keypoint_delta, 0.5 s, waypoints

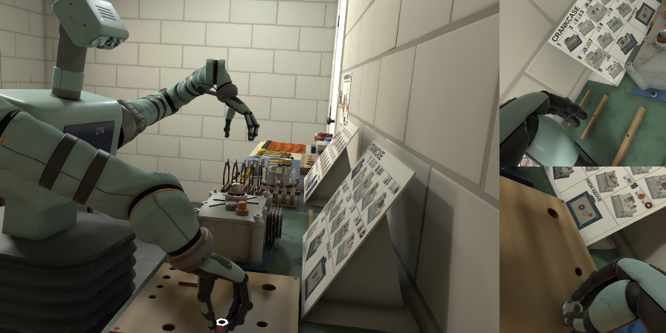R -21 336 591, 0 100 0, 92 0 38, 13, tips 13 27 105, 18 53 105, 3 52 106. L -22 148 1288, 0 100 0, -89 1 46, 66, tips 13 0 105, 20 -79 106, 5 -78 105. Camera 1241, 1 18 98, 100 -6 0

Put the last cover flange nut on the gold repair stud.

R499431504512500503488500495t500506499i500498499m500496498 L500500500496500502504500498t500500500i500500500m501500500
